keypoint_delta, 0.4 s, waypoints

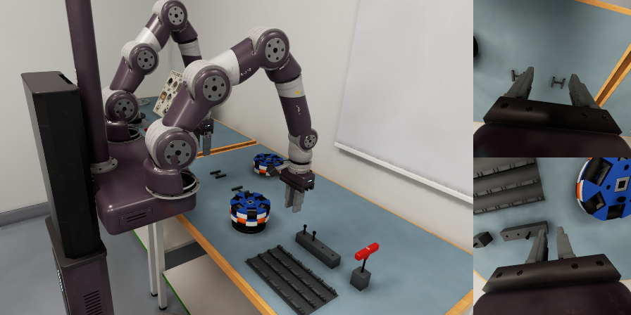R 194 544 876, -1 100 1, -57 -1 82, 22. L -115 506 1201, 0 100 0, -57 0 82, 70. Base. Camera 669, 2 41 91, 100 -4 0

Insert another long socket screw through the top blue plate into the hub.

R563524454502500500502500500 L500500500500500500500501500 B500500500
